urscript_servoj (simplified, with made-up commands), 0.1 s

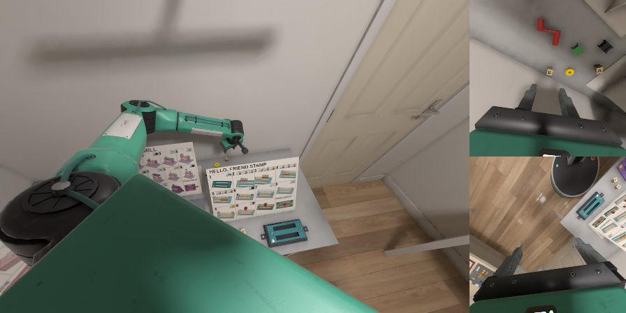R joints 48 77 -24 126 -82 115 -134, 406 -411 494, 0 0 -100, 0 100 0, 110. L joints 68 46 -97 89 56 -74 113, 622 346 146, 16 28 -95, -86 51 0, 46. Torso joints 840. Base. Head 29 52. Camera 121 36 824, 54 30 -79, 48 -88 0
right: servoj([0.8338, 1.3437, -0.4227, 2.2078, -1.4388, 1.9996, -2.3395])
right: rq_move(0)
left: servoj([1.1931, 0.8070, -1.6911, 1.5595, 0.9698, -1.2950, 1.9714])
left: rq_move(148)
set_torso([0.840])
set_base([0.000, 0.000, 0.0000])
set_head([0.5008, 0.9003])

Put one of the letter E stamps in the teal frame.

right: servoj([0.8342, 1.3439, -0.4220, 2.2081, -1.4377, 2.0000, -2.3390])
left: servoj([1.1601, 0.7822, -1.7266, 1.4863, 0.9395, -1.2260, 1.9832])
set_base([0.000, 0.000, -0.0001])
